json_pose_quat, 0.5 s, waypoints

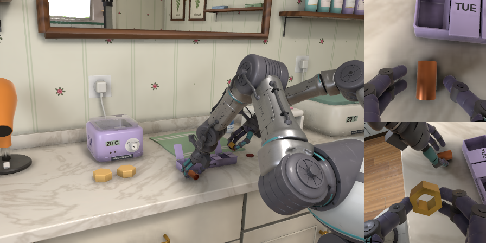R 402 22 898, 1 73 -68, 99 -12 -11, 20, tips 0 -16 95, 8 17 96, -8 15 97. L 441 132 819, 49 0 -87, 0 -100 0, 33, tips 0 22 96, 8 -22 97, -8 -21 97. Camera -358 587 1224, 86 -44 -27, -45 -89 3
{"right": {"position": [0.402, 0.022, 0.898], "rotation": [0.301, -0.701, -0.592, -0.260], "gripper": 0.020, "thumb": [0.000, -0.016, 0.095], "index": [0.008, 0.017, 0.096], "middle": [-0.008, 0.015, 0.097]}, "left": {"position": [0.441, 0.132, 0.819], "rotation": [0.001, -0.967, 0.002, -0.255], "gripper": 0.033, "thumb": [0.000, 0.022, 0.096], "index": [0.008, -0.022, 0.097], "middle": [-0.008, -0.021, 0.097]}}

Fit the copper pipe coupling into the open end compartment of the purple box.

{"right": {"position": [0.402, 0.022, 0.899], "gripper": 0.005, "thumb": [0.000, -0.006, 0.092], "index": [0.008, 0.008, 0.094], "middle": [-0.008, 0.010, 0.095]}, "left": {"position": [0.442, 0.132, 0.820], "rotation": [0.002, -0.993, 0.000, -0.122], "thumb": [0.000, 0.023, 0.096]}}
